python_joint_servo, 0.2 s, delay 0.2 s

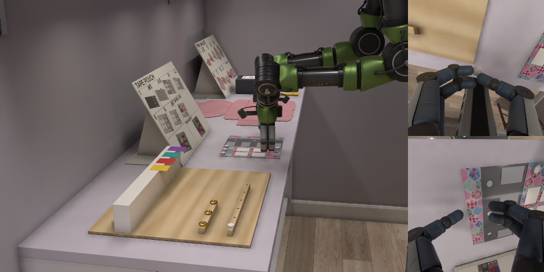R joints -17 2 80 -28 -85 -83, 456 -129 29, -5 21 -98, -22 95 21, 40, tips 0 -29 130, 12 28 130, -12 28 131. L joints 12 -20 107 39 -84 94, 343 209 75, -1 1 -100, 33 -94 -2, 2, tips 0 10 129, 12 -12 131, -12 -6 129. Torso joints 777. Base. Camera -81 1583 562, 40 -87 -29, -91 -41 -3
right.servo_j([-0.297, 0.040, 1.398, -0.487, -1.487, -1.446])
right.gripper.move(0.040)
right.move_thumb(0.000, -0.029, 0.130)
right.move_index(0.012, 0.028, 0.130)
right.move_middle(-0.012, 0.028, 0.131)
left.servo_j([0.212, -0.349, 1.873, 0.682, -1.463, 1.640])
left.gripper.move(0.002)
left.move_thumb(0.000, 0.010, 0.129)
left.move_index(0.012, -0.012, 0.131)
left.move_middle(-0.012, -0.006, 0.129)
torso.move(0.777)
base.move(0.000, 0.000, 0.000)

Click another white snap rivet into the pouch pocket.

right.servo_j([-0.296, 0.041, 1.397, -0.486, -1.486, -1.446])
right.move_thumb(0.000, -0.030, 0.130)
left.servo_j([-0.341, -0.270, 1.793, 0.621, -1.170, 2.017])
left.gripper.move(0.000)
left.move_thumb(0.000, 0.007, 0.127)
left.move_index(0.012, -0.006, 0.129)
